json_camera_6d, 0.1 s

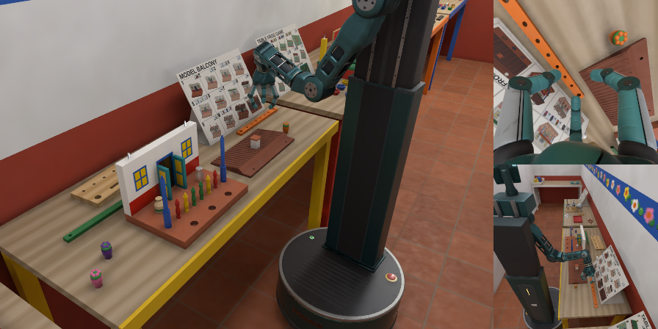R 68 -252 1668, 0 85 52, -7 52 -85, 54, tips 0 -35 153, 31 18 153, -31 18 153. Base. Camera 774, 0 -85 -53
{"arm": {"position": [0.068, -0.252, 1.668], "rotation": [0.998, 0.039, -0.055, -0.067, 0.521, -0.851], "gripper": 0.054, "thumb": [0.000, -0.035, 0.153], "index": [0.031, 0.018, 0.153], "middle": [-0.031, 0.018, 0.153]}, "base": [0.000, 0.000, 0.000]}

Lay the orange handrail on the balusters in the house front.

{"arm": {"position": [0.066, -0.251, 1.667], "rotation": [0.998, 0.037, -0.056, -0.067, 0.523, -0.850], "gripper": 0.054, "thumb": [0.000, -0.035, 0.153], "index": [0.031, 0.017, 0.153], "middle": [-0.031, 0.017, 0.153]}, "base": [-0.015, 0.000, -0.001]}
